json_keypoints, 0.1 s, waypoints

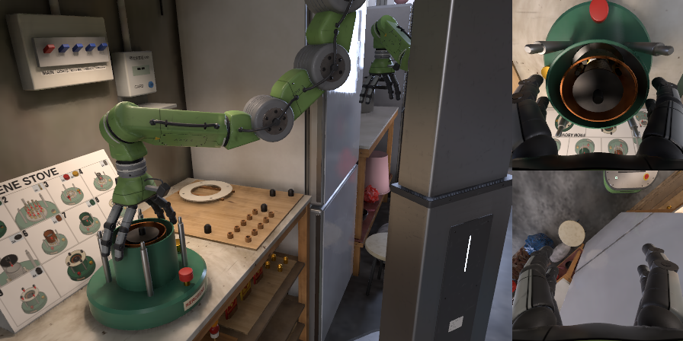R 466 -294 318, 0 0 -100, 0 100 0, 126, tips 18 -74 147, 18 74 147, -18 74 147, -18 -74 147. L 118 672 144, 0 0 -100, -62 78 0, 126, tips 19 84 141, 18 -85 140, -18 -85 140, -18 84 141. Base. Camera -659 726 542, 87 -37 -33, -41 -91 -4
{"right": {"points": [466.5, -294.2, 438.1, 466.3, -367.5, 318.2, 466.3, -221.4, 318.0], "thumb": [18.4, -73.8, 146.7], "index": [18.4, 73.6, 146.7], "middle": [-18.4, 73.6, 146.7], "ring": [-18.4, -73.7, 146.7]}, "left": {"points": [118.4, 672.5, 264.1, 72.9, 729.6, 144.1, 163.8, 615.3, 144.1], "thumb": [18.5, 84.1, 140.6], "index": [18.4, -84.6, 140.3], "middle": [-18.4, -84.6, 140.3], "ring": [-18.4, 84.2, 140.7]}, "base": [0.0, 0.0, 0.000]}

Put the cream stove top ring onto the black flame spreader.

{"right": {"points": [467.0, -294.1, 438.3, 466.9, -367.2, 318.3, 466.8, -221.1, 318.3]}, "left": {"points": [117.9, 672.7, 274.0, 73.0, 729.8, 153.7, 163.8, 615.3, 154.3], "thumb": [18.5, 84.3, 140.9], "index": [18.4, -84.4, 140.5], "middle": [-18.4, -84.4, 140.4], "ring": [-18.4, 83.8, 141.0]}, "base": [0.5, -0.1, 0.000]}
